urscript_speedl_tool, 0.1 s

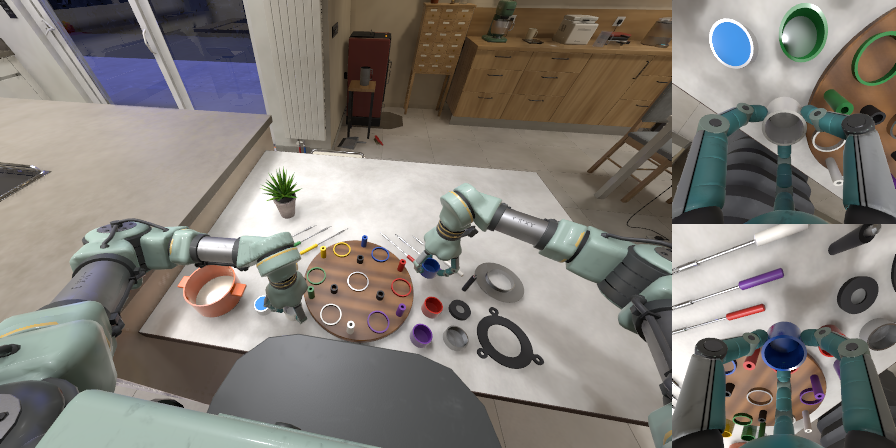R 272 574 372, 0 100 0, -16 0 -99, 43, tips 0 -29 146, 25 15 146, -26 15 146. L -114 596 259, 0 100 0, 39 0 92, 43, tips 0 30 146, 26 -15 145, -26 -14 146. Base. Camera 667, 0 73 68, 100 0 0

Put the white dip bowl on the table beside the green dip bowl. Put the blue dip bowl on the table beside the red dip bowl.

speedl(in_tool([0.043, 0.019, 0.126, -0.01, 0.00, 0.05]), a=5) # right
rq_move(205) # right
set_thumb([0.000, 0.000, 0.000]) # right
set_index([0.000, 0.000, 0.000]) # right
set_middle([0.000, 0.000, 0.000]) # right
speedl(in_tool([0.022, -0.007, 0.076, 0.00, -0.04, -0.16]), a=5) # left
rq_move(203) # left
set_thumb([0.000, 0.000, 0.000]) # left
set_index([0.000, 0.000, 0.000]) # left
set_middle([0.000, 0.000, 0.000]) # left
set_base([0.000, 0.000, 0.00])
